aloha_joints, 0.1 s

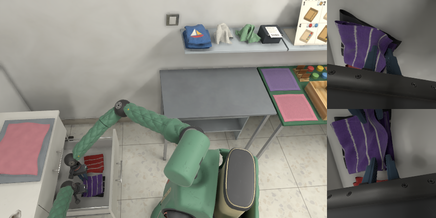R joints 76 27 -111 76 -71 65 -69, 772 -93 419, -35 20 -92, 89 37 -26, 20. L joints 82 21 -121 85 104 -47 -11, 736 -8 420, -18 -26 -95, 89 37 -27, 20. Torso joints 455. Base. Camera 121 430 2120, 11 -60 -79, -97 -23 3
[1.429, 0.375, -2.116, 1.489, 1.817, -0.816, -0.190, 0.19, 1.324, 0.473, -1.941, 1.326, -1.242, 1.140, -1.206, 0.18, 0.455, 0.000, 0.000, 0.000]

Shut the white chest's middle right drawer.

[1.426, 0.375, -2.112, 1.479, 1.821, -0.821, -0.200, 0.19, 1.323, 0.468, -1.939, 1.318, -1.241, 1.143, -1.209, 0.18, 0.455, 0.000, 0.000, 0.000]
